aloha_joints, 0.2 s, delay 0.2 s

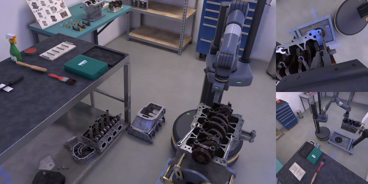R joints 13 42 67 0 71 -82, 575 -121 1017, 0 0 -100, -93 36 0, 13. Torso joints 530. Base. Camera 1714 -377 1864, -80 -10 -60, -14 99 2
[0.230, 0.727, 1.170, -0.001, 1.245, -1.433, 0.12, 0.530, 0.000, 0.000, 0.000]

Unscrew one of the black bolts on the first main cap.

[0.229, 0.727, 1.163, -0.003, 1.252, -2.298, 0.00, 0.530, 0.000, 0.000, 0.000]
